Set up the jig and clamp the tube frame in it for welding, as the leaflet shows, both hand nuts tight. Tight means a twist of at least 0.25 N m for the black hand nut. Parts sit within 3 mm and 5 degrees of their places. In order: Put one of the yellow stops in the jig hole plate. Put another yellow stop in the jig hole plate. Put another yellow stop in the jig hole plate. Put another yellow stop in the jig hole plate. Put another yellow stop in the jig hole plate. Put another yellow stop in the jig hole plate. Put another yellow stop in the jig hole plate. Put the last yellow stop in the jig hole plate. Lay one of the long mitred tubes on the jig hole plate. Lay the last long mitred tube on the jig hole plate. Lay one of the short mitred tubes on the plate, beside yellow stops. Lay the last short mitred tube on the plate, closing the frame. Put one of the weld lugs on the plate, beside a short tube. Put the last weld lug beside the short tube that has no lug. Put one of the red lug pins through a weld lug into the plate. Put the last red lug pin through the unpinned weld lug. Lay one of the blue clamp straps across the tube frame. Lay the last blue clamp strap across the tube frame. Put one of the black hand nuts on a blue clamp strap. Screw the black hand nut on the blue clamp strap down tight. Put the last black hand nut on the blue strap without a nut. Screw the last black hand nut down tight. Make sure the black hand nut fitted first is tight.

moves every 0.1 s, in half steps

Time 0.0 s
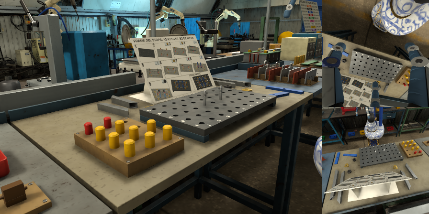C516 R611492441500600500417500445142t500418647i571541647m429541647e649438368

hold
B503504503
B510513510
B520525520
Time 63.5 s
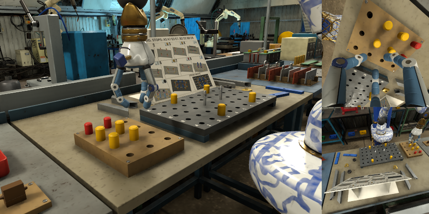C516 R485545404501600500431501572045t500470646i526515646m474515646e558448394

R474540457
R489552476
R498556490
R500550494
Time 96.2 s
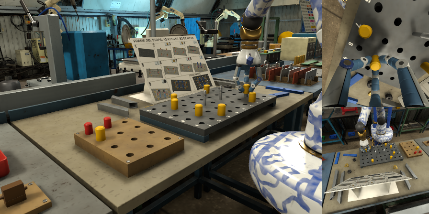C516 R582558491500600500431500572017t500482646i515508646m488507645e587449421

R503510500
R503510500
R500510500
R500512500
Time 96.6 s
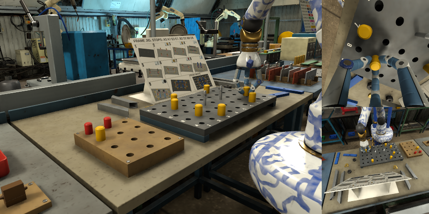C516 R582560491500600500431500572017t500482646i515508646m488507645e587450422

R500512500t501521489m520487487
R500510500
R501510499
R500500500
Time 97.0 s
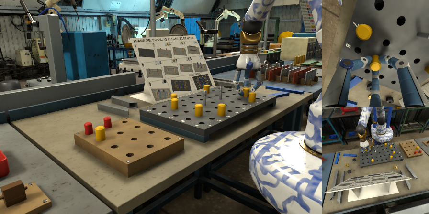C516 R582561491500600500431500572017t500482646i515508646m487507645e587450423

R500498500
hold
hold
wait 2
Rt501520490i477484484m519488488
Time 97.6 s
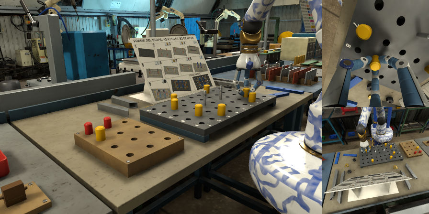C516 R582561491500600500431500572017t500482646i515508646m487507646e587450423

Rt500510496i489491494m509494495
Rt500499500i500499500m501500500
Ri501500500m499500500
R500502500t500499500i501500500m499501500
Rt500499499i501501499m498501499
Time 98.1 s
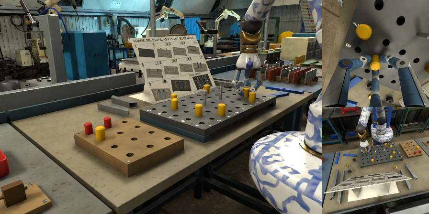C516 R582561491500600500431500572022t500480646i517509647m486508646e587450423

Rt500497499i502501499m497501499
Rt500490500i508505500m489506500
Rt500490501i509505501
Rt500494501i507504501m492505501
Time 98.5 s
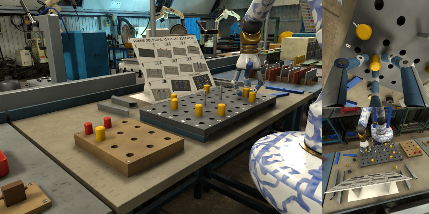C516 R582561491500600500431500572038t500472646i523513646m477513646e587450423

Ri503502500
hold
hold
R500492500
R500482500
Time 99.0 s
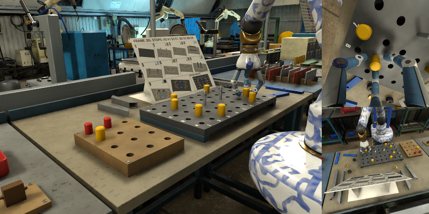C516 R582561491500600500431500572044t500470647i526515646m474515646e587450423

R500468500
R499456501
R493444496
R485434486
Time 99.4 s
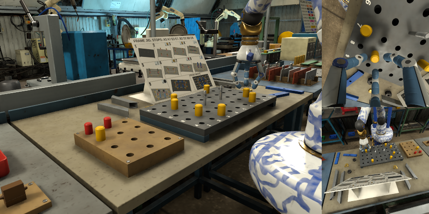C516 R582552491500600500431500572044t500470647i526515646m474515646e587448419

R465444470
R441468454
R424490444
R420498440
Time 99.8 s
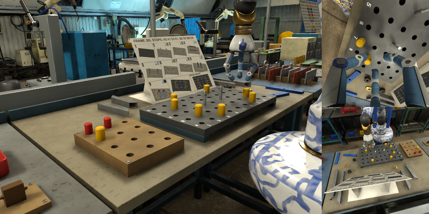C516 R571545482501600500431500572044t500470647i526515646m474515646e586444410

R419500437
R418502436
R418502436
R418498436
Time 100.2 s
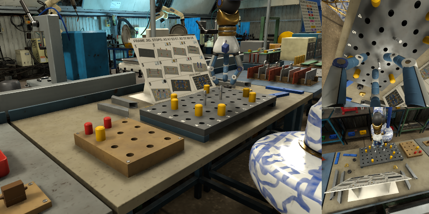C516 R554545469501600500431500572044t500470647i526515646m474515646e583442403

R419496437
R417498437
R417502437
R418502436
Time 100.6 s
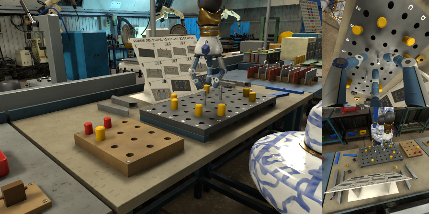C516 R537545456501600500431501572044t500470647i526515646m474515646e580441399

R418500436
R418500436
R418500436
R419500437
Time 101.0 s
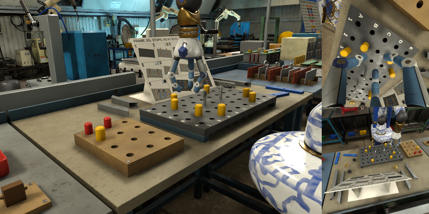C516 R520545443501600500431501572044t500470647i526515646m474515646e575442397

R418496438
R420496440
R417498440
R417500440
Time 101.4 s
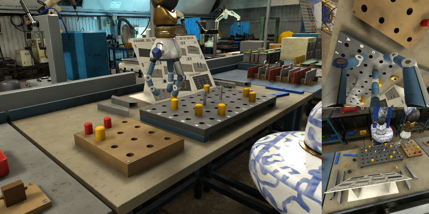C516 R502544430501600500431501572044t500470647i526515646m474515646e567445397

R415500439
R416500434
R419500434
R421500435
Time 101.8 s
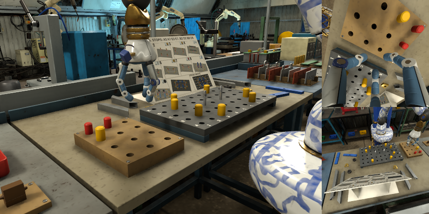C516 R485544417501600500431501572044t500470647i526515646m474515646e556449396

R422500437
R422500437
R427506444
R434516450
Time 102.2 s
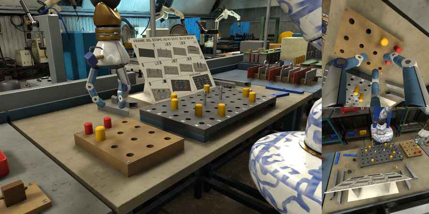C516 R469545404501600500431501572044t500470647i526515646m474515646e544457393

R452532464
R472546480
R487552493
R496552502
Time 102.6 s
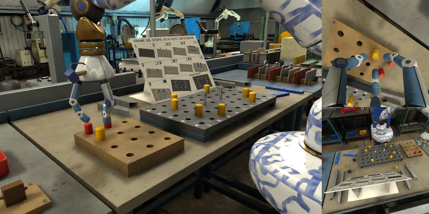C516 R462553399501600500431501572044t500470647i526515646m474515646e537463392

R500546503
R503538500
R501528499
R501522499
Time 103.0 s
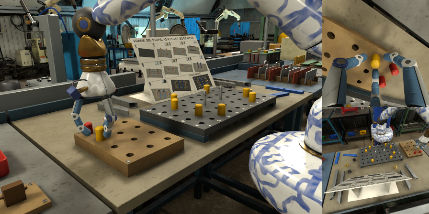C516 R462562399501600500431501572044t500470647i526515646m474515646e535465392

R501514501
hold
hold
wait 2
Rt500503500i497499500m503499500
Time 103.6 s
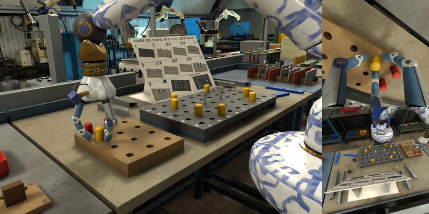C516 R462563399500600500431500572044t500470647i526515646m474515646e535466392

Rt500505500i496498500m504498500
Rt500505500
Rt500505500i496498500m504498500
Rt500505500i496498500m504498500
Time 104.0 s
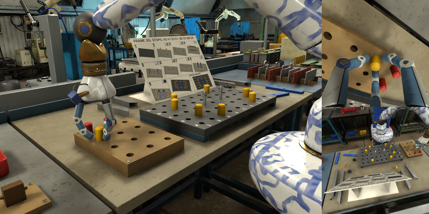C516 R462563399500600500431500572033t500476647i522513646m479513646e535466392

Rt500505500i496498500m504498500
Rt500505500i496497500m504497500
Rt500505500i496497500m504497500
Rt500501500i496497500m504497500
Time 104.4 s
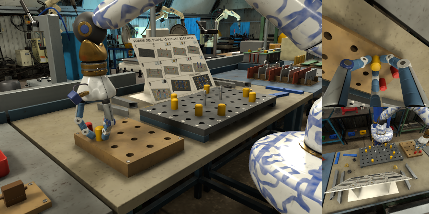C516 R462563399500600500431500572023t500482647i518510647m483510647e535466392

Rt500499500i499500500m504498500
Rm504498500
Rt500507498i493496497m506497497
Rt500515494i483490491m515491491
Rt500517492i480488488m518490488
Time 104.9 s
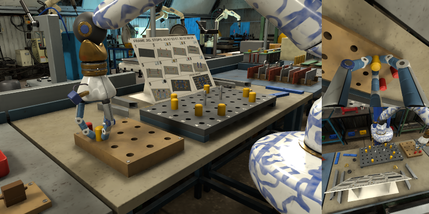C516 R462563399500600500431500572019t500483647i516510646m486508646e535466392

hold
hold
R500490500t500514493m517491490
R500480500
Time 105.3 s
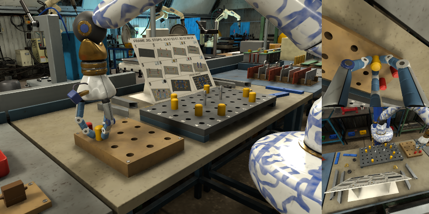C516 R462562399501600500431501572018t500483646i516510646m487508646e535466392

R500468500
R500460500
R499450501t500516492i479488488m518490489
R499440501t500518491i477486486m520489487
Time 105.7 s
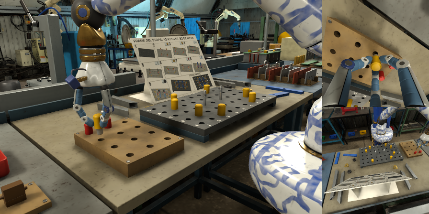C516 R461554399500600500431500572018t500484646i516510646m487508646e537463392

R501430501t500519489i475485483m523488485
R509428505t500520489i474484482m524487484
R531444528
R553466554
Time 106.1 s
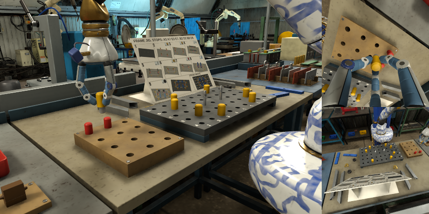C516 R466541403500600500431500572017t500484646i516510646m487508645e542459392

R565486571
R568496574
R570498575
R571498576
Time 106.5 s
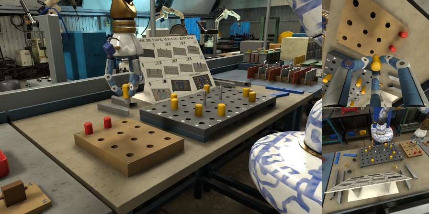C516 R480540418500600500431500572017t500484646i516510646m487508645e552452396

R571498576
R568498576
R570498575
R571500576m523488485
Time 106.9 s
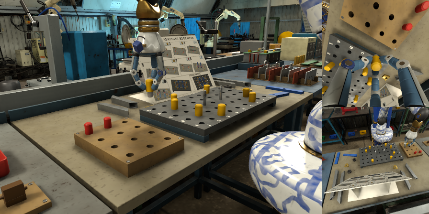C516 R495540434500600500431500572017t500484646i516510646m487507645e561448399

R574498576
R576496577
R574496576
R571498576
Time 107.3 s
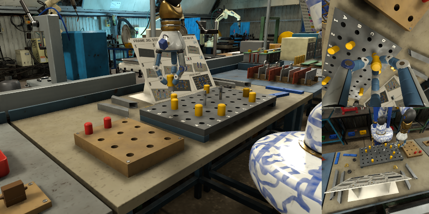C516 R510540450500600500431500572017t500484646i516510646m487507645e568446402

R570498575
R568498574
R570498572i473483481m523489485
R570500572
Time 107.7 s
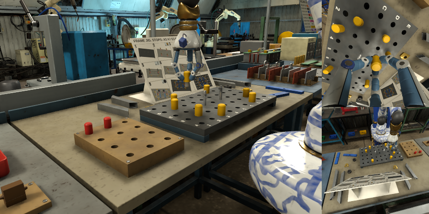C516 R525540465500600499431500572017t500484646i516510646m487507645e573445407

R570500575
R570498578
R567498578
R567498575
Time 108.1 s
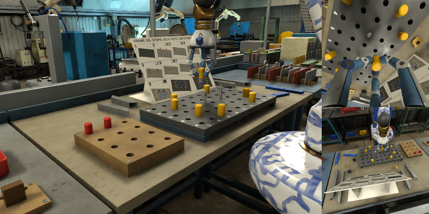C516 R539540481500600499431501572017t500484646i516510646m487507645e576447413

R568500574
R570500572
R570500572
R565500571t500520489m523490485
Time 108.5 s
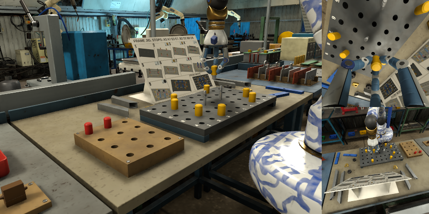C516 R553540496500600499431501572017t500484646i516510646m487507645e578451421

R561498567
R555502559
R542518544
R525538529
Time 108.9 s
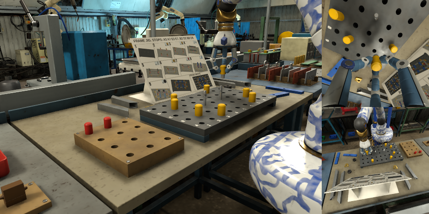C516 R564543507500600499431501572017t500484646i516510646m487508645e581456430

R511546515
R503546506
R500540500
R501534499m523491486
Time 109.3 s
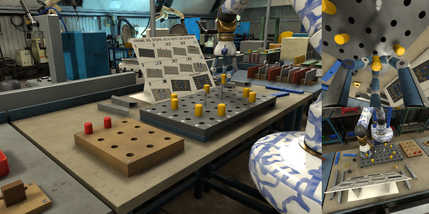C516 R565552508500600499431501572017t500484646i516510646m487508645e581459433

R501524499
R501516499
R501508499
hold
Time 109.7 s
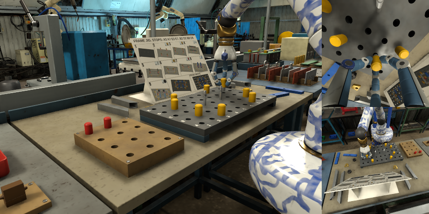C516 R565555508500600500431501572017t500484646i516510646m487508645e581460434

hold
R500498500
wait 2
R500500500
R501504501
R503508503
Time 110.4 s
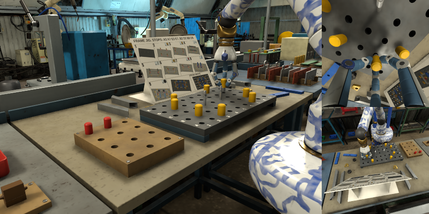C516 R565556508500600500431501572017t500484646i516510646m487508645e581460434

R501510501
R500510500
R500510500
R500510500
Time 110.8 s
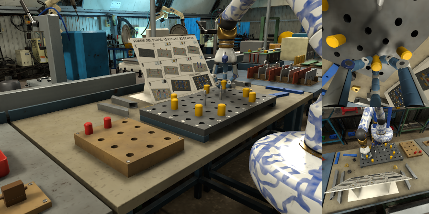C516 R565558508500600500431500572017t500484646i516510646m488508645e580461435

R500514500
R501496501
hold
R500490500
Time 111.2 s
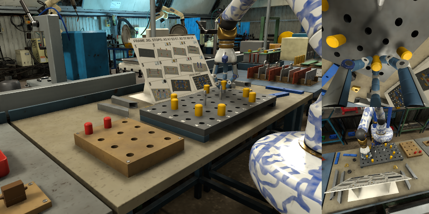C516 R565558508500600500431500572017t500485646i516510646m488508645e581461435

Ri472483480m523492487
hold
hold
hold
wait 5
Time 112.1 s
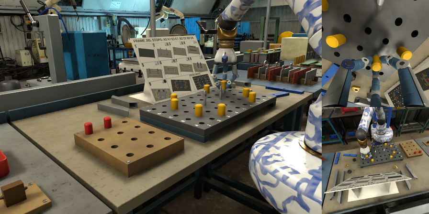C516 R565558508500600500431501572017t500485646i516510646m488508646e581461435

R503500500
R504500498
R504502498
hold
